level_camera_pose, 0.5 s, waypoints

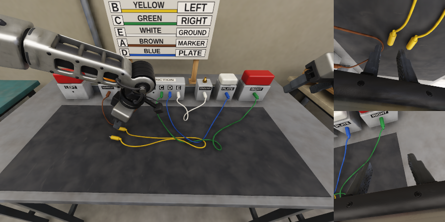R 384 215 326, 1 86 50, 100 0 -3, 66. L -160 341 314, -48 87 12, -25 0 -97, 29. Base. Head 0 43. Camera 387, 0 68 73, 100 0 0
R596554331501586550600500497066 L460585329452587512475500403029 B500500500 E500500

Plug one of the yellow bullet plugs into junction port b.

L460591329452587512475500403026
